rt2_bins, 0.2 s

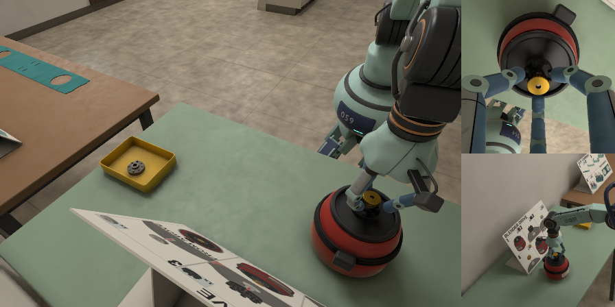R 472 303 155, 0 0 -100, 36 -93 0, 38, tips 0 -27 147, 23 13 147, -24 14 147. Camera 804 402 537, -37 -60 -71, -83 56 -4

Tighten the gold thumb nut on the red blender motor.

0 128 128 128 128 128 211 188 128 128 128 128 128 128 128 128 128
